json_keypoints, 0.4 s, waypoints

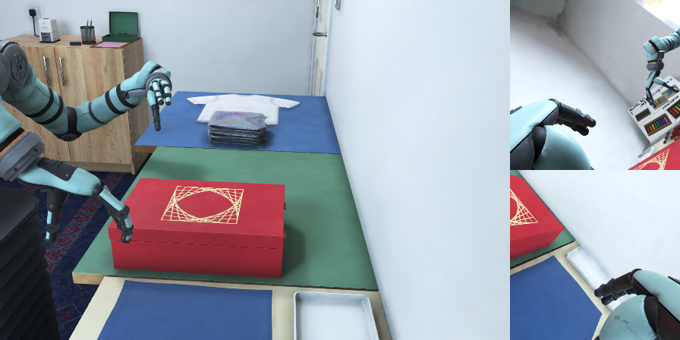R 446 -215 180, 8 0 -100, 99 9 8, 81, tips 13 -9 104, 18 88 105, 3 89 105. L 419 252 191, 26 -75 -61, -32 53 -79, 81, tips 12 10 104, 18 -88 105, 3 -88 105. Base. Camera 692 -720 512, -6 91 -41, 100 8 2
{"right": {"points": [435.6, -215.2, 299.6, 395.6, -219.3, 175.9, 495.4, -210.1, 184.2], "thumb": [12.7, -9.5, 103.6], "index": [17.8, 88.1, 104.6], "middle": [3.3, 88.8, 105.2]}, "left": {"points": [387.7, 342.2, 264.1, 403.1, 278.8, 151.6, 434.9, 225.7, 230.8], "thumb": [12.5, 9.6, 103.5], "index": [17.9, -87.9, 104.7], "middle": [2.9, -88.0, 105.4]}, "base": [0.0, 0.0, 0.000]}

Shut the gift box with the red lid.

{"done": true}
